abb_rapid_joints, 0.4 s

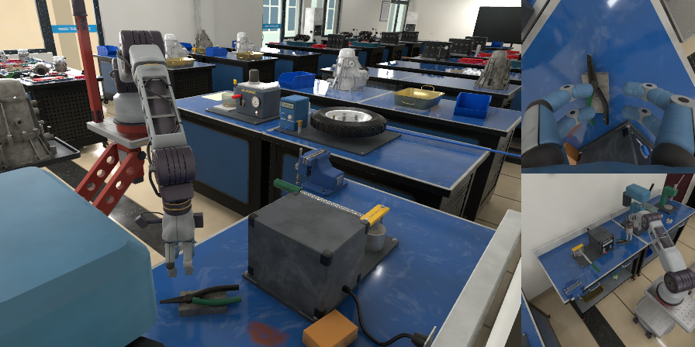R joints 114 68 58 0 54 -164, -113 -675 918, 0 -1 -100, 64 76 -1, 37, tips 18 -26 131, 18 27 130, -18 27 130, -18 -26 130. Torso joints 555. Camera -492 -1247 1456, 68 60 -41, 67 -74 2
MoveAbsJ [114.0,68.2,57.5,0.0,53.8,-163.9], vmax, fine, tool0;
g_MoveTo 36.7;
Set_thumb [17.9,-26.2,130.6];
Set_index [18.4,26.5,130.2];
Set_middle [-18.4,26.8,130.4];
Set_ring [-18.4,-26.4,130.3];
Set_torso [555.1];

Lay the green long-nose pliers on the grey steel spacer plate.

MoveAbsJ [114.0,61.2,67.5,0.0,51.2,-163.9], vmax, fine, tool0;
g_MoveTo 36.5;
Set_thumb [18.0,-27.0,130.4];
Set_index [18.4,25.8,130.1];
Set_middle [-18.4,27.1,130.4];
Set_ring [-18.4,-26.3,130.4];
